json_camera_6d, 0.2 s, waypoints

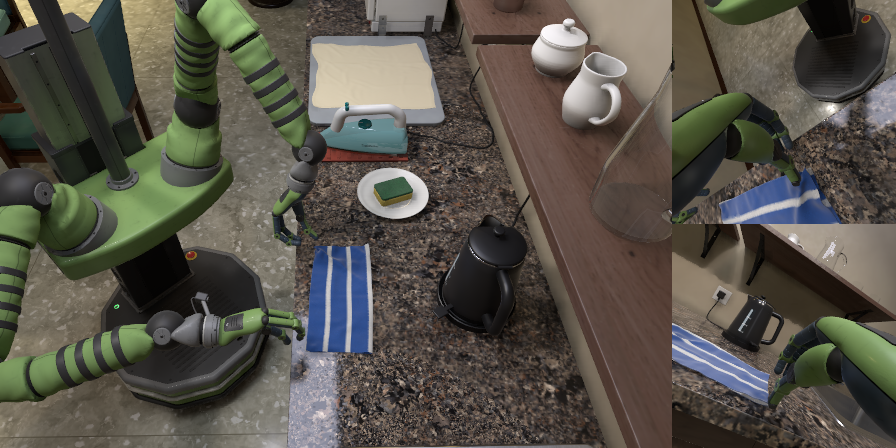R -96 238 1030, 72 41 56, 69 -48 -54, 27, tips 15 20 147, 23 62 144, 6 62 144. L -75 32 1219, 37 78 51, 93 -30 -21, 31, tips 15 -18 147, 23 -64 144, 6 -64 143. Camera 991, 1 -65 -76
{"right": {"position": [-0.096, 0.238, 1.030], "rotation": [-0.044, -0.778, 0.627, 0.690, -0.477, -0.544], "gripper": 0.027, "thumb": [0.015, 0.020, 0.147], "index": [0.023, 0.062, 0.144], "middle": [0.006, 0.062, 0.144]}, "left": {"position": [-0.075, 0.032, 1.219], "rotation": [0.010, -0.551, 0.834, 0.930, -0.302, -0.211], "gripper": 0.031, "thumb": [0.015, -0.018, 0.147], "index": [0.023, -0.064, 0.144], "middle": [0.006, -0.064, 0.143]}}

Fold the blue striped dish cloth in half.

{"right": {"position": [-0.096, 0.236, 1.028], "rotation": [-0.043, -0.779, 0.626, 0.700, -0.471, -0.537], "gripper": 0.028, "thumb": [0.015, 0.020, 0.147], "index": [0.023, 0.062, 0.144], "middle": [0.006, 0.062, 0.144]}, "left": {"position": [-0.076, 0.030, 1.216], "rotation": [0.007, -0.552, 0.834, 0.933, -0.296, -0.204], "gripper": 0.031, "thumb": [0.015, -0.018, 0.147], "index": [0.023, -0.064, 0.144], "middle": [0.006, -0.063, 0.143]}}
